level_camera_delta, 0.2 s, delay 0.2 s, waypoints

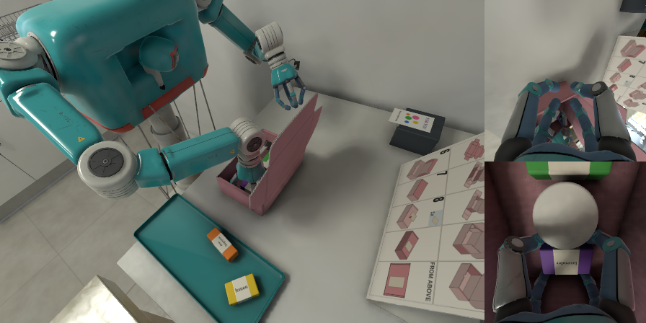R -32 590 395, 0 100 0, 14 0 -99, 74, tips 0 -43 123, 44 0 123, 0 44 123, -44 0 123. L 119 471 629, 33 81 -49, 94 -26 19, 26, tips 0 20 123, 20 0 123, 0 -20 123, -20 0 123. Base. Camera 605, -8 76 64, 99 11 0

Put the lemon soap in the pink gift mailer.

R500500500500500500504t500498500i503500500m500503500r497500500 Lt500500500i500500500m500500500r500500500 B500500500
